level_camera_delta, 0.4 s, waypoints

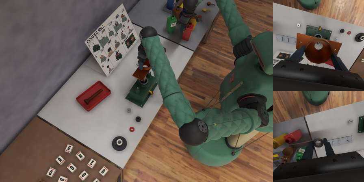R 358 1143 1161, 0 100 0, -51 0 -86, 34. L 96 1071 822, 0 100 0, -51 0 -86, 85. Camera 1384, 4 86 51, 100 -4 0

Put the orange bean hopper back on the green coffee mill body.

R500499499500500500467 L502583503500500500490
